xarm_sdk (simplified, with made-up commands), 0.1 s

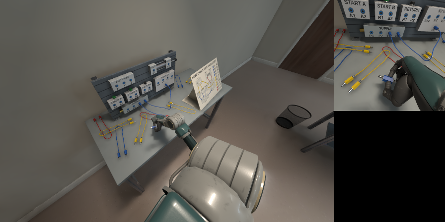R 419 -320 838, 25 39 -89, 81 -59 -3, 3, tips 19 34 106, 19 58 108, 6 45 62, -10 44 55, -22 43 50. Base. Head -50 48. Camera 101 -65 1447, 43 -51 -74, -77 -64 0
arm.set_servo_cartesian([418.8, -319.7, 837.8, -177.8, -27.3, 52.8])
arm.set_gripper_position(26)
arm.move_thumb(18.5, 33.6, 106.5)
arm.move_index(19.1, 58.0, 107.7)
arm.move_middle(6.2, 45.1, 62.0)
arm.move_ring(-10.1, 43.5, 55.1)
arm.move_little(-22.2, 42.6, 50.2)
base.move(0.0, 0.0, 0.0)
head.move(-50.1, 47.9)

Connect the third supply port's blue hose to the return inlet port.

arm.set_servo_cartesian([442.3, -360.2, 874.2, -177.2, -26.8, 35.0])
arm.set_gripper_position(0)
arm.move_thumb(19.5, 44.6, 100.5)
arm.move_index(20.1, 48.0, 102.7)
arm.move_middle(6.2, 45.2, 61.9)
arm.move_ring(-10.3, 43.1, 55.5)
arm.move_little(-22.2, 41.6, 50.2)
head.move(-49.9, 47.9)
